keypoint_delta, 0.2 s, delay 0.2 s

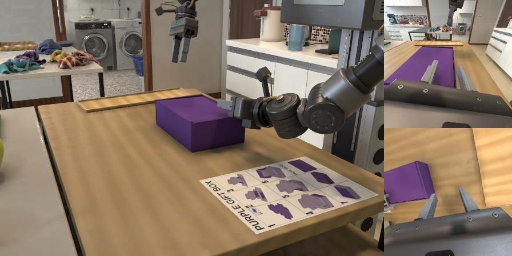R -42 183 1179, -16 95 -27, -45 17 88, 55. L 100 259 908, -48 13 87, 87 22 44, 47. Base. Camera 351, 0 33 94, 100 0 0

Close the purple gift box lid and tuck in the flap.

R500500500 L518431460525516505495542491 B500500500
